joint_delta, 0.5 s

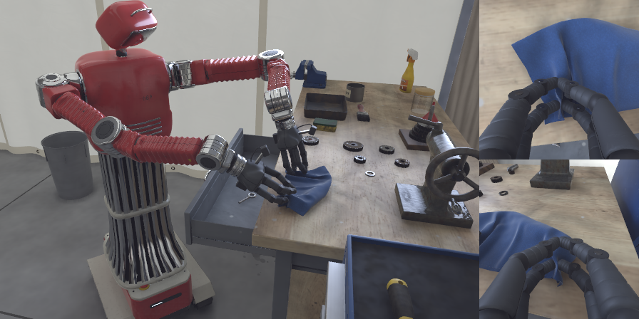R joints 83 -13 -56 33 74 -40 62, 767 221 198, 48 72 -50, 83 -55 0, 0, tips 18 -4 148, 18 6 149, -18 4 146, -18 -13 147. L joints 113 49 -109 88 -99 79 -13, 645 363 175, 27 20 -94, 60 -80 0, 0, tips 18 3 147, 18 -7 148, -18 -5 146, -18 10 147. Torso joints 330. Camera 1447 -352 744, -76 47 -45, 52 85 1

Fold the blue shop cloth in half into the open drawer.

R517509504524492479527500t500518490i500473484m500478488r500524489 L527494518487522537482500t500481490i500529483m500523487r500475487
